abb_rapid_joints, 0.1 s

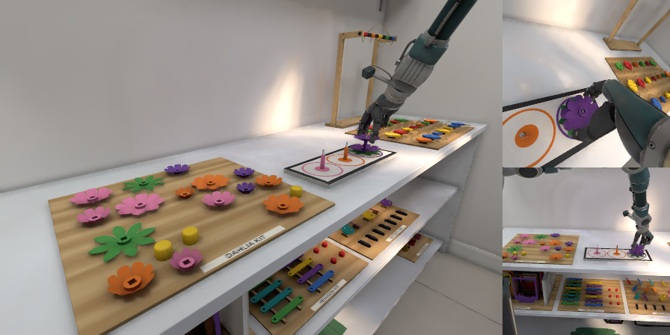R joints 49 98 -110 76 -11 -1 156, 261 -698 66, 15 16 -98, 51 -86 -6, 72, tips 15 2 125, 24 90 125, 6 87 126, -10 41 60, -21 40 55. Torso joints 785. Base. Camera 100 158 261, 54 -77 -35, -82 -57 -2
MoveAbsJ [48.9,98.4,-110.3,76.0,-11.3,-1.4,155.8], vmax, fine, tool0;
g_MoveTo 71.9;
Set_thumb [15.2,1.7,124.9];
Set_index [24.3,89.7,125.4];
Set_middle [5.7,87.5,125.6];
Set_ring [-9.5,41.0,60.5];
Set_little [-21.4,40.0,54.6];
Set_torso [784.9];
Set_base [0.0,0.0,0.0];

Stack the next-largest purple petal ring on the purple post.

MoveAbsJ [50.5,98.2,-111.9,75.9,-11.5,-1.5,155.8], vmax, fine, tool0;
g_MoveTo 56.9;
Set_thumb [15.4,5.6,125.4];
Set_index [24.0,86.6,125.6];
Set_middle [5.7,87.0,125.5];
Set_ring [-9.6,41.1,60.4];
Set_little [-21.2,40.0,54.5];
Set_base [-0.1,0.0,0.0];
